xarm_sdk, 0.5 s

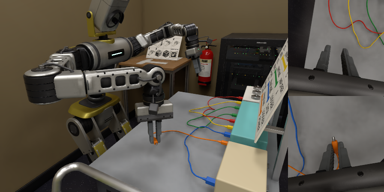R 441 -245 927, 6 -7 -100, -74 -67 0, 11. L 415 294 1028, 29 1 -96, 1 -100 -1, 25. Base. Camera 701 -727 1292, -49 79 -37, 86 51 -3
right.set_servo_cartesian([441.0, -245.1, 927.3, -179.9, -5.2, -48.1])
right.set_gripper_position(84)
left.set_servo_cartesian([415.0, 294.3, 1028.3, -179.7, -16.7, 0.4])
left.set_gripper_position(192)
base.move(0.0, 0.0, 0.0)

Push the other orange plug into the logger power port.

right.set_servo_cartesian([496.9, -238.2, 922.7, -179.7, -5.3, -29.6])
right.set_gripper_position(0)
left.set_servo_cartesian([415.0, 294.3, 1028.1, -179.7, -16.6, 0.4])
base.move(0.2, 0.0, 0.0)
